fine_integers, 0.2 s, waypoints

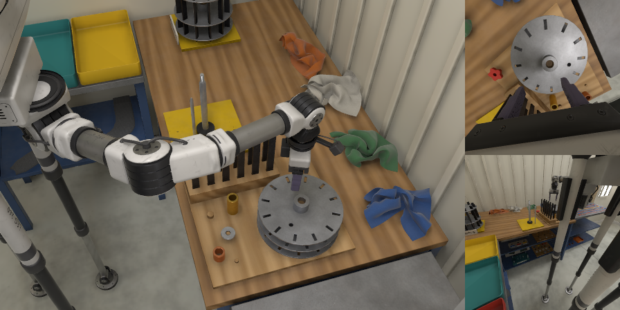R 827 -76 1016, 0 0 -100, -20 -98 0, 72. Base. Camera 616 -812 1987, 4 64 -77, 100 -7 0
82664,-7562,101644,-31242,3147,-11,7187,0,0,0

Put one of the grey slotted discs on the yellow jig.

84303,-9884,97744,-30501,7465,-15,7187,-18,-17,-3
